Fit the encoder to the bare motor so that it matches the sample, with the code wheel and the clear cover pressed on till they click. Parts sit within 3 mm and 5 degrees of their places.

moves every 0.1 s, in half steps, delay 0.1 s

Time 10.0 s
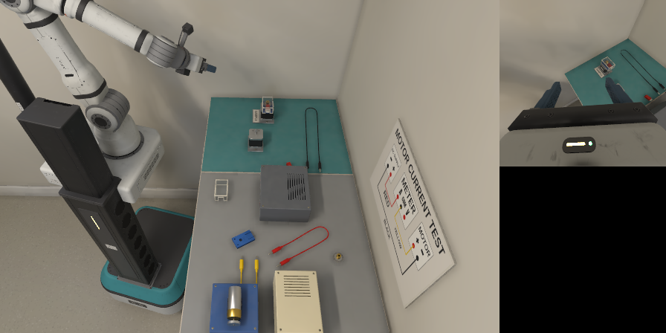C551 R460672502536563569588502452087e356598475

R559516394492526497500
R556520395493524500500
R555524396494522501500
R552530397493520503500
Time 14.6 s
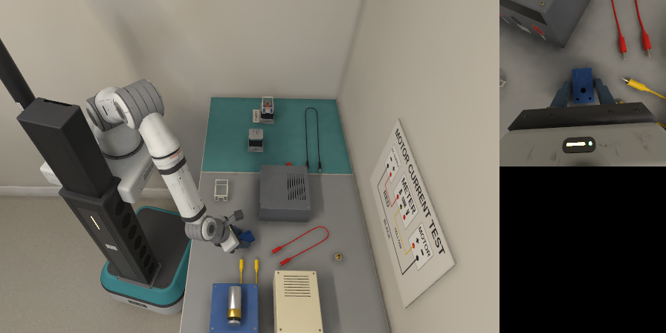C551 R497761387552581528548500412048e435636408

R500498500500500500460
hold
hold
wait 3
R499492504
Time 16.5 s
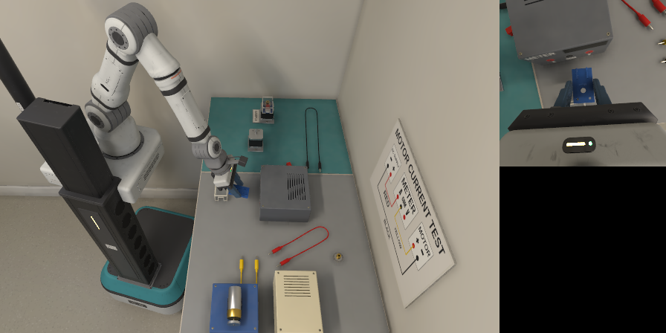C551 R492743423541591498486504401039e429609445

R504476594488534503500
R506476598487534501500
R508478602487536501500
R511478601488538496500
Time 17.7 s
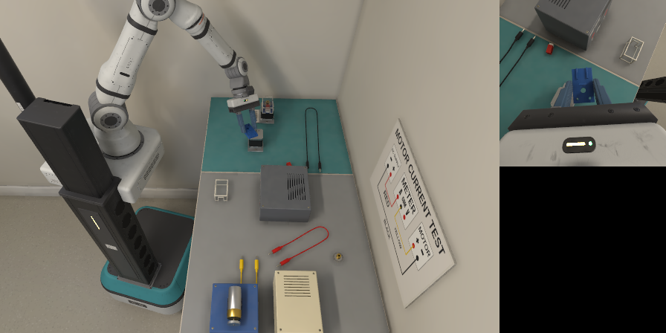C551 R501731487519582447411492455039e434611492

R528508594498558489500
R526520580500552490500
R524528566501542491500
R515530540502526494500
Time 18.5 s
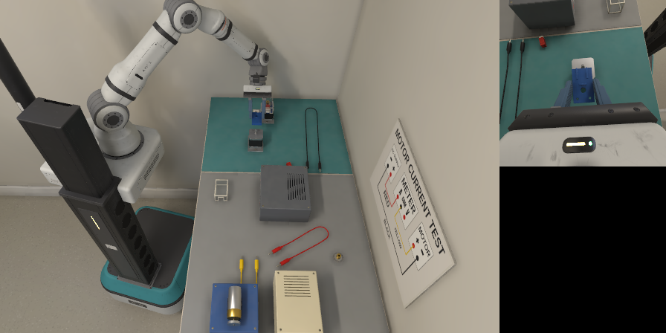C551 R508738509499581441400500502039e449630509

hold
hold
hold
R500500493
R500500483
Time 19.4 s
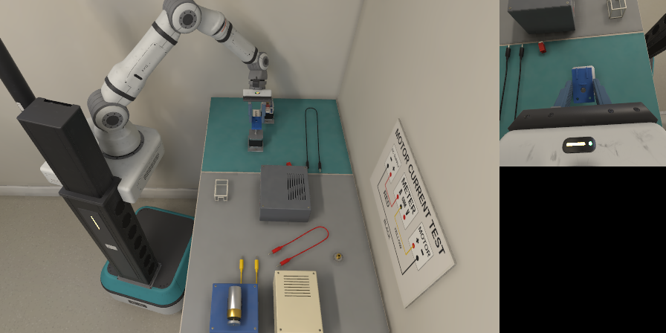C551 R508738503499581441400500502039e449628506

R498500462
R499502474
R500508490
R500514497
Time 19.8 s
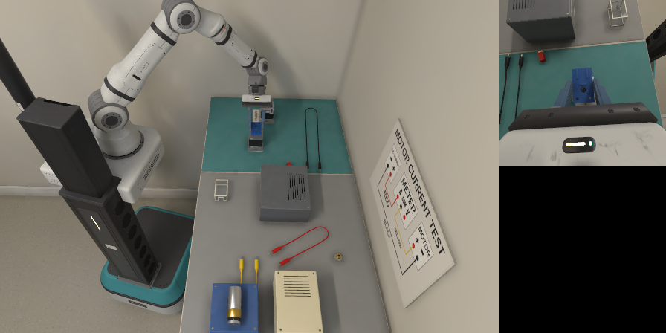C551 R507739495499581441400500502039e449626502

R500518500
R500518500
R500512500
hold
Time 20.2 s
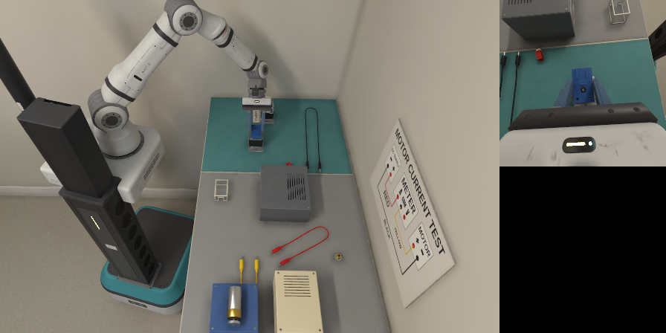C551 R507742495499580441400500502039e450628502

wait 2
R500502500
R500506500500500503500
R500510500
R500514500
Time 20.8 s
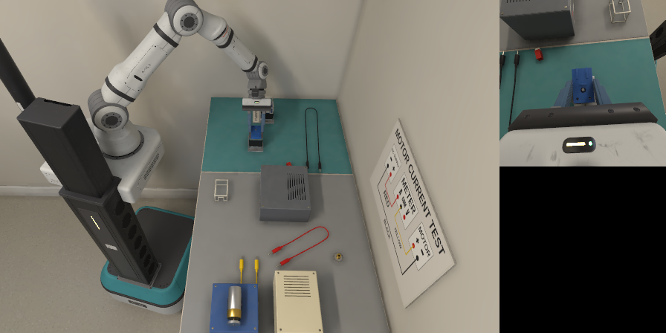C551 R507743495499581441400500502039e451629503

R500516500
R500518500
R500512500
hold
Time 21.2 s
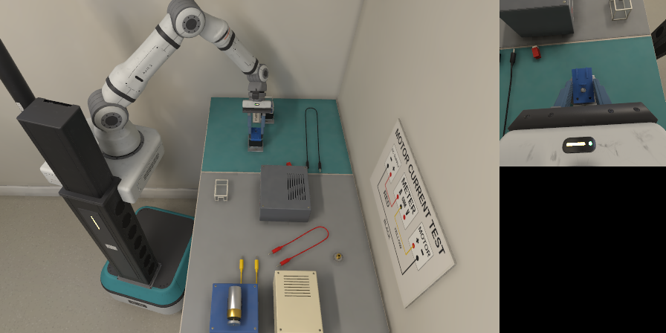C551 R507746495498581441400499502039e452630503

hold
hold
R500498500500500500523
hold
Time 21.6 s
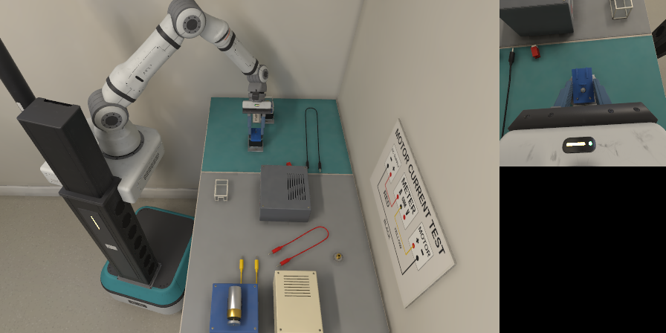C551 R507746495498581441400499502039e452631503

hold
hold
R500500500
hold
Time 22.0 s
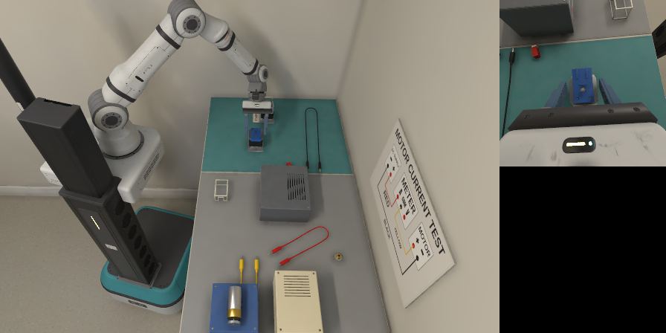C551 R507746495498581441400499502062e452630503

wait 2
R500488500
R500474500
R500448500501500498500
R501426498501500496500
R504404498503500492500
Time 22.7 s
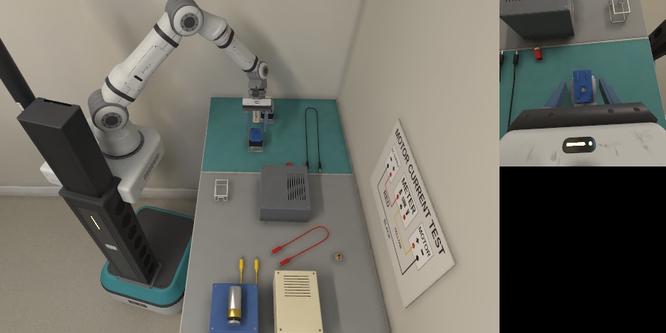C551 R507741495499581441400499502062e450628502

R505392496505500489500
R508386489510500485500
R512388479512498484478
R522398462512494484500
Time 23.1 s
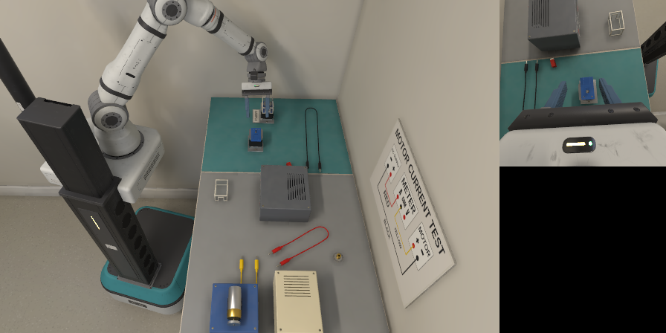C551 R508723494504582444400505501062e439616496

R534414446510492485500
R543442423509490491500
R549468407507486497500
R552494400504484501500
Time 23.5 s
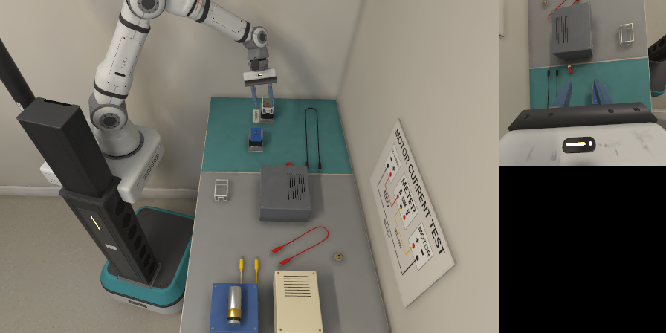C551 R513704486515586451401516498043e429607486

R552508397502482501500
R551520399499482502500
R550528400499480502500
R550534400499480502500
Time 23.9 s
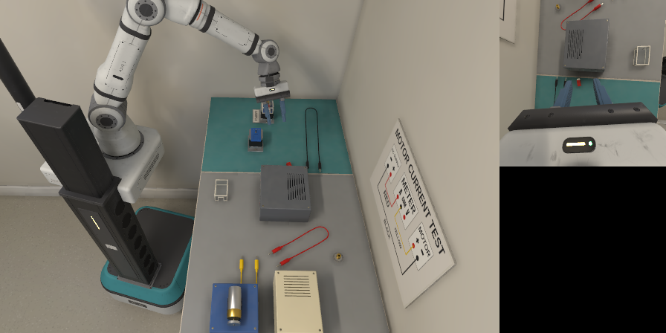C551 R525703463521587456402516486040e433608477

R548536402498480503500
R550538403498480503500
R549542405496480502500
R547544403494478501500
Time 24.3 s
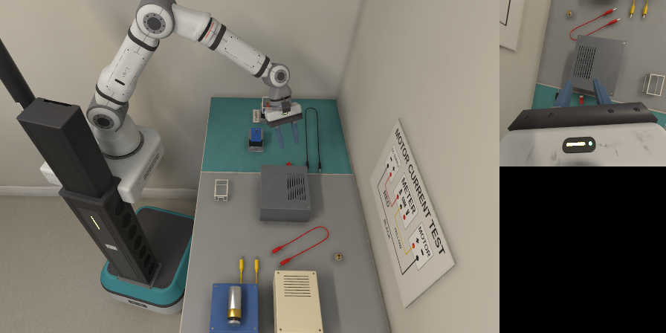C551 R535710443524588459405513472040e441613469

R547546403494478501500
R549546405494478501500
R550548406493478500500
R549548407491476499500
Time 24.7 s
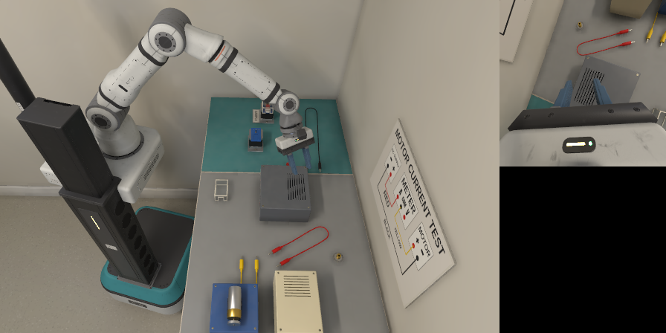C551 R545719423529587460410511458040e449621459

R548550406490476497500
R548550406488476496500
R549552407488478496500
R548552409486478495500
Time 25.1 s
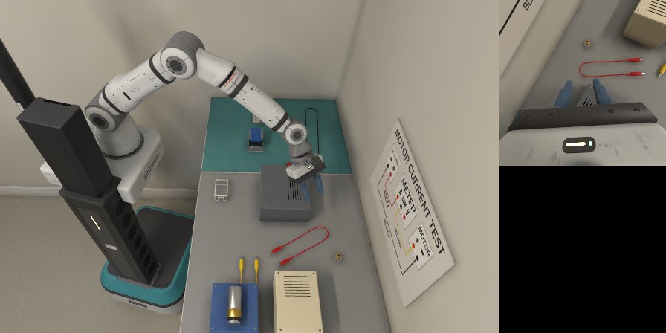C551 R554728403537584459418509443040e457631449

R548554409485476494500
R548556409483476493500
R547560413483478493500
R540562428485482494500
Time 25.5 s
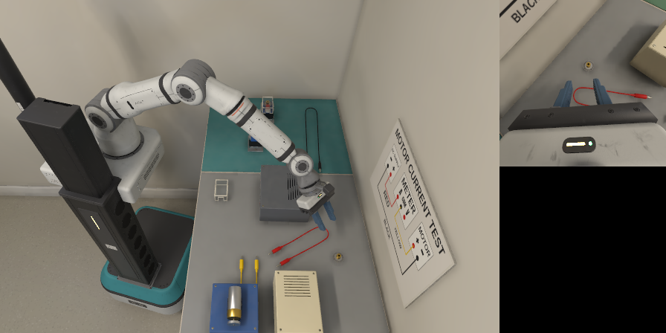C551 R563737387545579458427505432040e463645438

R530560445486486495500
R519548470491490496500
R510536490
R504518501
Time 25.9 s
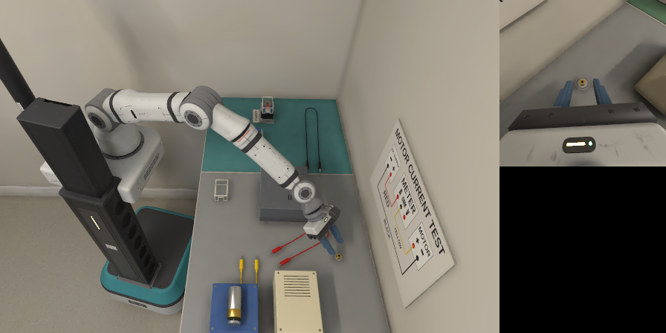C551 R570750372553573456436500423040e468659431

hold
hold
hold
R504506498
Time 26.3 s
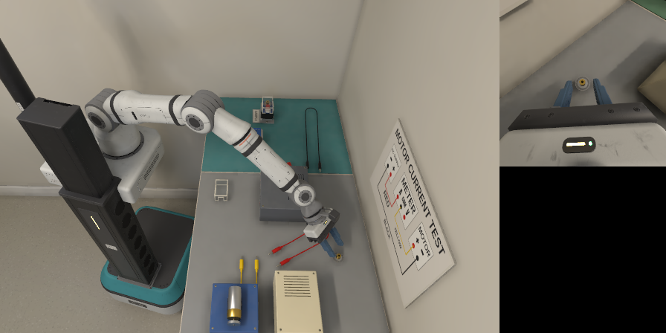C551 R571753372554572456437500423040e468661431

R508512496
R513524492
R515530489500500500481
R514526491
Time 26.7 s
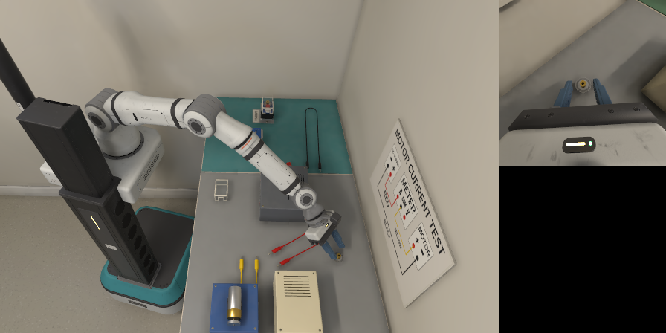C551 R573756371554572456437500423040e469664430

R510518493
R505508496498500499500
hold
hold
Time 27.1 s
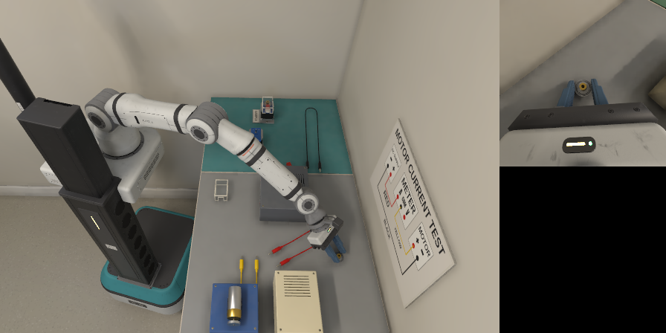C551 R574759370554572456437500423027e470670429

R499500502500500500478
hold
hold
hold
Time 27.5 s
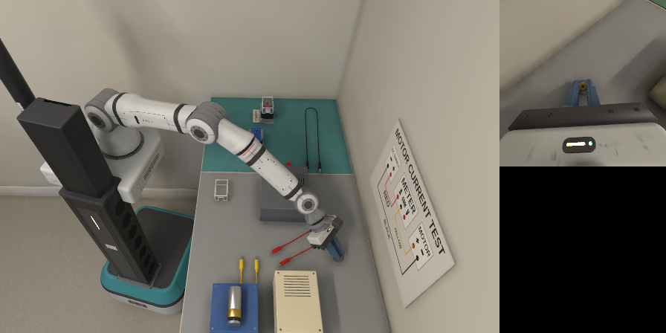C551 R574759370554572456437500423013e470670429

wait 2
R500488500
R500474503
R496448512502502501500
R493432524
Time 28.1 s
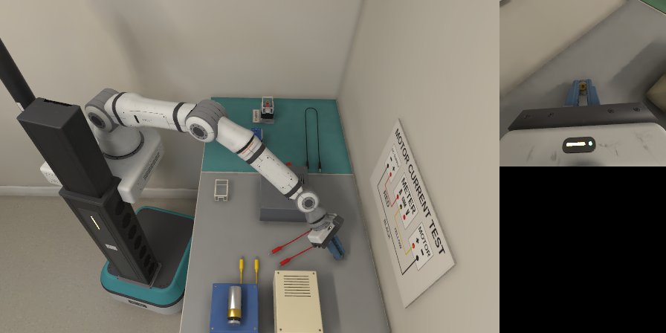C551 R574756370554572456436500423013e470668429

R485420546503504502500
R475422566506506505500
R468430583506506505500
R461446592506506505500
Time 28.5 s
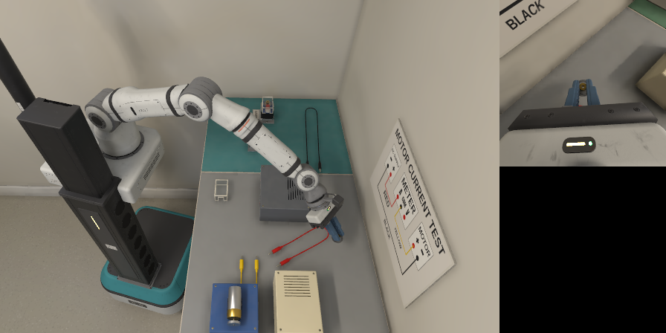C551 R571742378552574456435501424013e467654435

R456460599505506506500
R455468603504506508500
R453476604504506508500
R450484604503506507500
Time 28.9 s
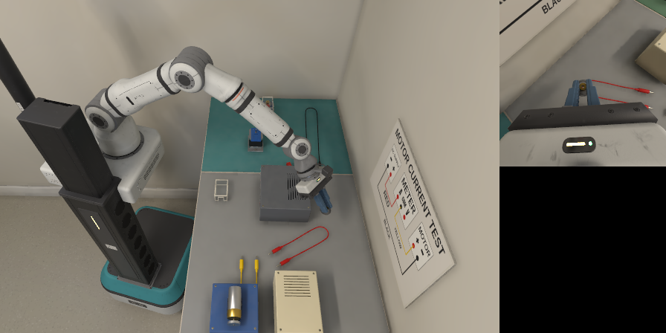C551 R562732401547577457431501427013e461638446

R448488603502504504500
R447492605501504506500
R447494605
R447498602499502504500
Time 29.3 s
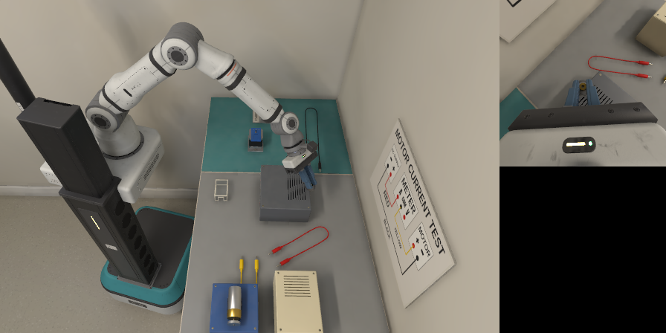C551 R553730419543579456429500429013e455627457

R445500601
R442502601498498503500
R442502601
R443504600497496500500
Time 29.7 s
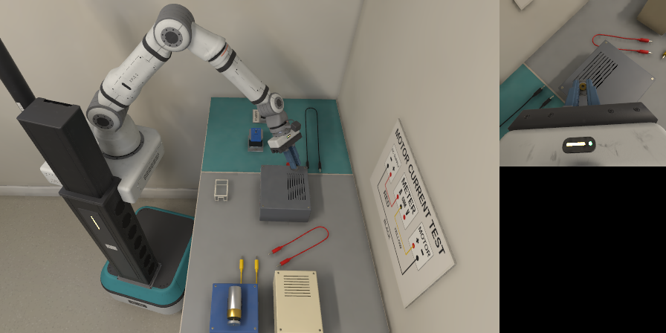C551 R540730442542579455429497429013e450620468

R442506598496494499500
R440508597496494499500
R440508597497492498500
R440508597498490496500
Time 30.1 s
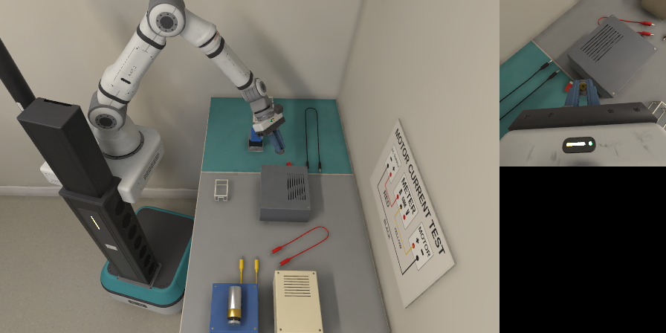C551 R529731460544578455432496427013e444616478

R440510597498488496500
R438512596498488496500
R438512596497486493500
R440512594499484492500
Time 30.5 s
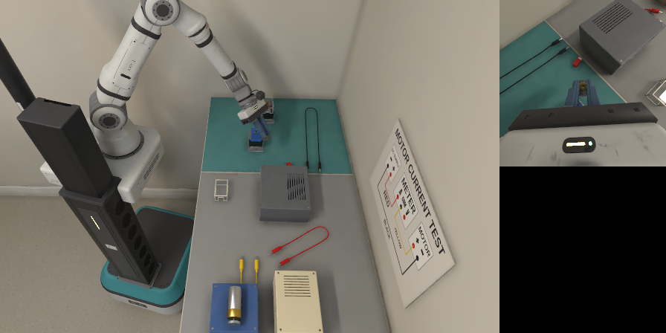C551 R515733482550575457438497421013e438613488

R444514585500484493500
R451514571502486494500
R467512550502490497500
R479508532501494498500
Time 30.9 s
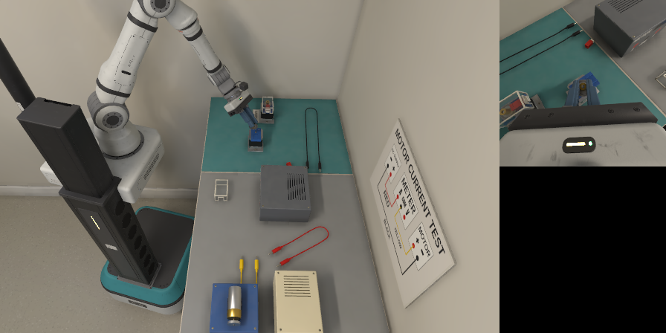C551 R505735497558572462446499416013e433612498

R491506513
R498504503500498500500
R500500500
hold
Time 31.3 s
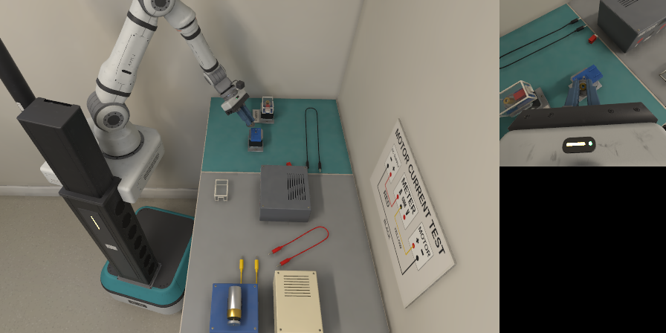C551 R503737501560572464448500414013e432612500

hold
R500500500
R506502495
R517504487
R526504481502500501500
R530504479
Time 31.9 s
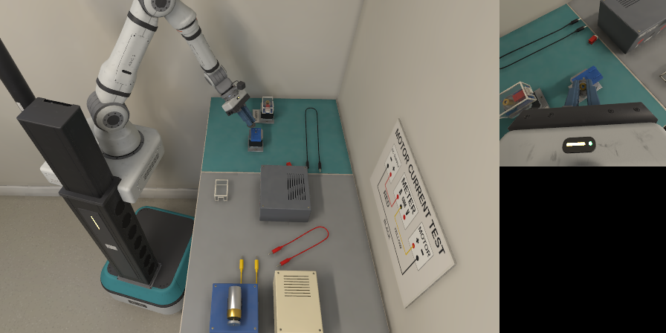C551 R504737500560572464448500414013e433613500

R522504484
R511508491
R503512500
R500514500
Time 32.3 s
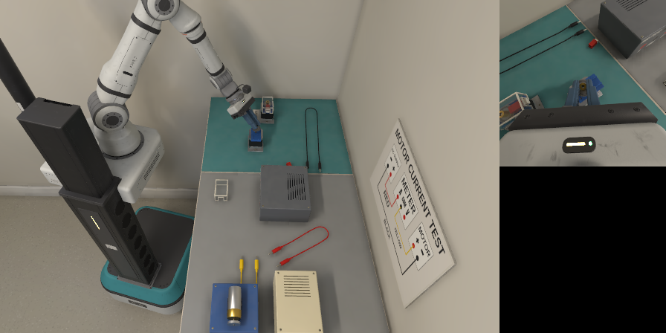C551 R509738497559572465448500414013e436614498

R500512500
hold
hold
hold
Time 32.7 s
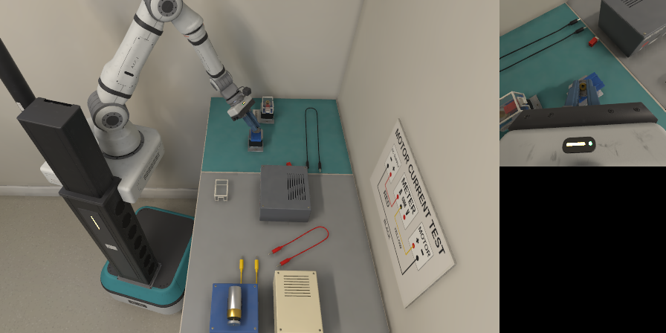C551 R509740497559572465448500414013e437615499

R500502500
R500506500
R500512500
R500516500
R500518500
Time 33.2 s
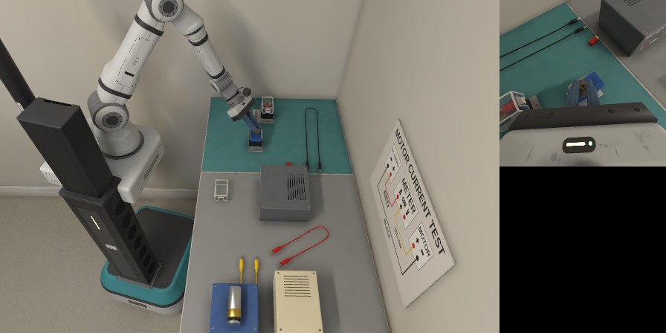C551 R509742497559572465449500414013e438616499

R500526500500500503500
R500528500
R500524500
R500526500
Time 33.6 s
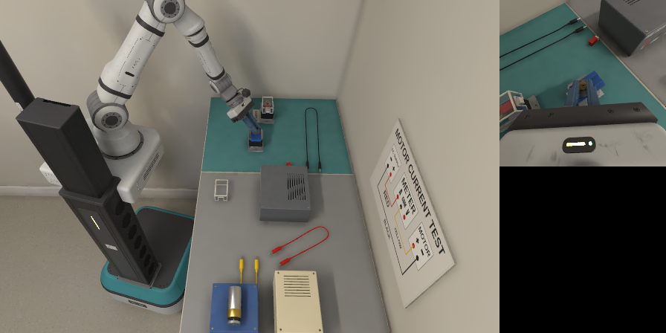C551 R508742497560571464448500414013e439617500

hold
hold
R500512500
R500500500
R500496500
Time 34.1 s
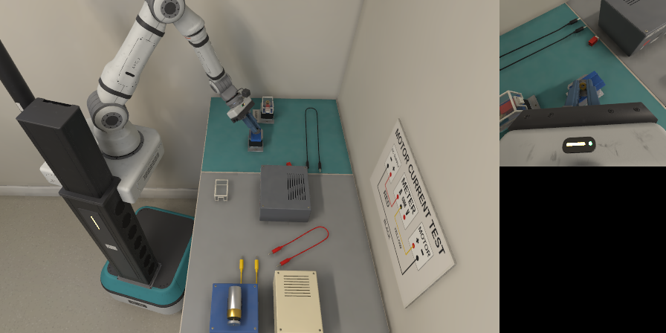C551 R508742497560571464448500414013e439617500

R500494500
hold
hold
R500496500500500500523
R500498500
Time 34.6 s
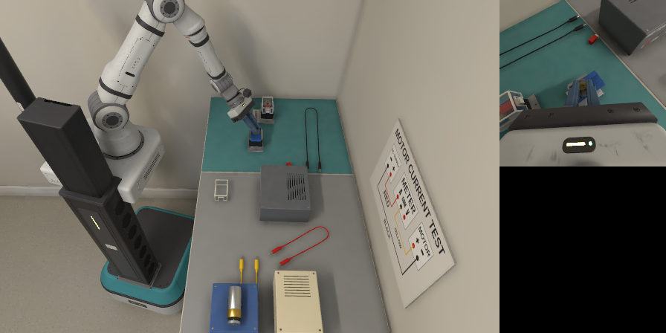C551 R508742497558573465448500414013e438616499

hold
hold
hold
hold
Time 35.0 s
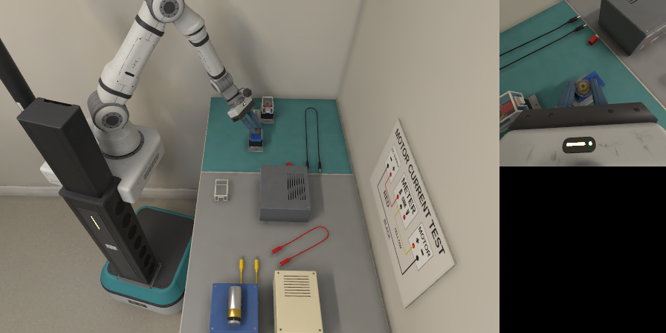C551 R509742497559573465448500414035e438616499

hold
hold
R501490498
R503476495498504499500
R517462483500514497500
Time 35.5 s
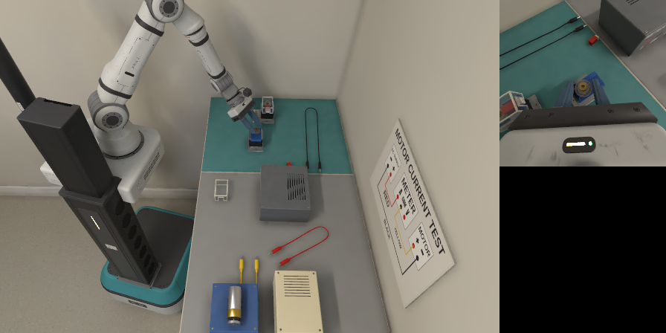C551 R509742497558573465448500414036e438616499

R533458467500524497500
R550470455498532499500
R555488448498538499500
R556506446500542500500
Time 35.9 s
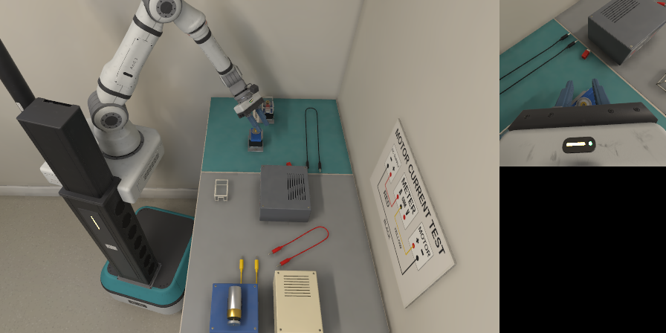C551 R516734490552572454434500425036e438615496

R556516446502542501500
R556524446503540502500
R555532448505540503500
R553540450506540505500
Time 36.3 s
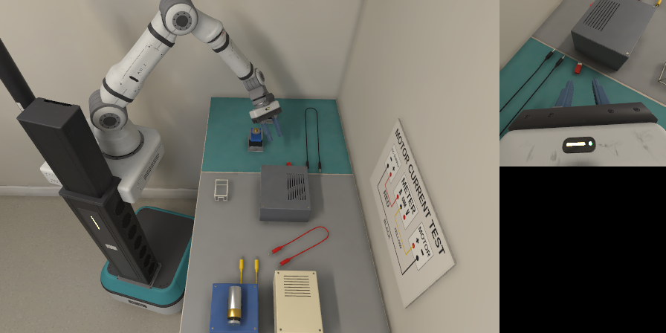C551 R527738479536573442415500447036e448623494

R552546451509538504500
R546550457512534504500
R538552464512528504500
R526544477510518503500
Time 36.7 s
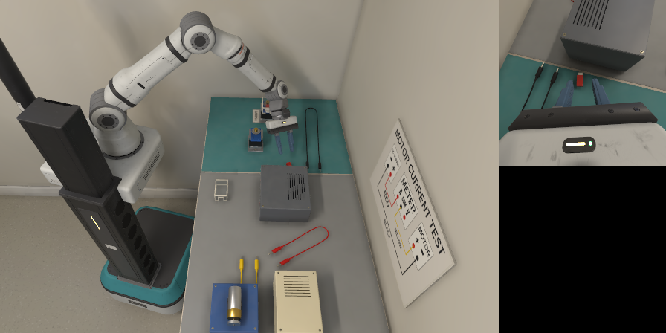C551 R537747469518579441404500471036e461636490

R514534488506510499500
R505516496
R500506500500500500500
hold
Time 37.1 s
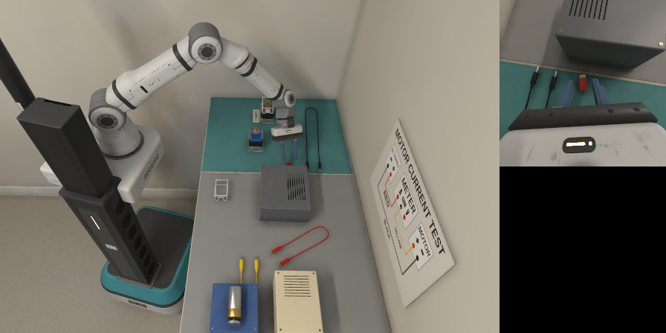C551 R540753467513581443403500478036e466643487

hold
R501504498
R502512494
R503522490
R501528488500500500488
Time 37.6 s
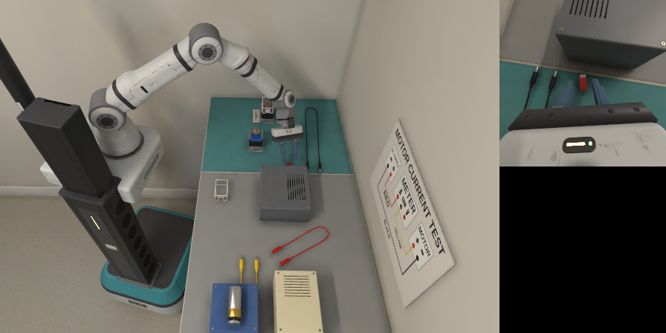C551 R540754467513581443403500477036e467643487

R501526491
R502518494
R501508496
hold
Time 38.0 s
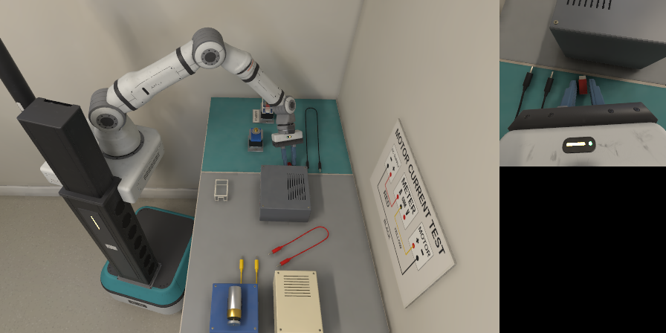C551 R541759465513581443403500477024e469647487

hold
R500500500500500500476
hold
hold
hold
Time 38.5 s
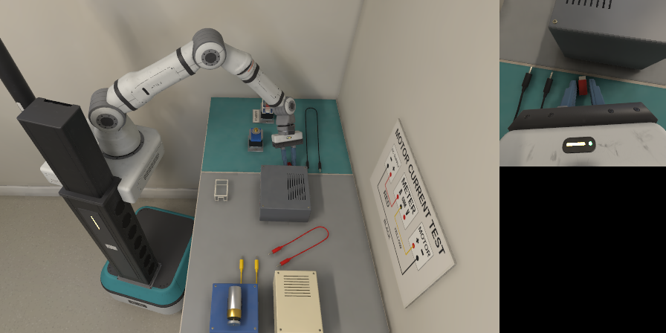C551 R541760465513581443403500477022e469647486

hold
hold
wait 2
R500488500
R498472503
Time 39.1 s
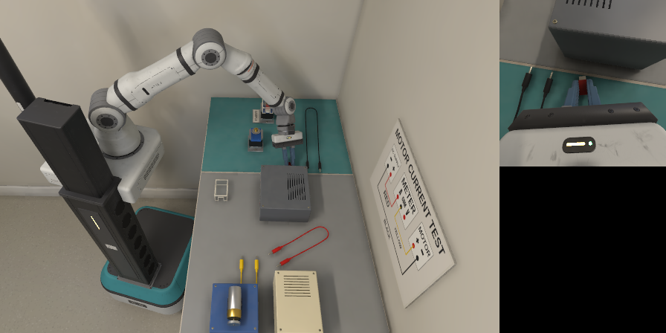C551 R541760465513581443403500477015e469647486

R489448512501502498500
R478428521501506498500
R462418536502510497500
R444420554502514497500
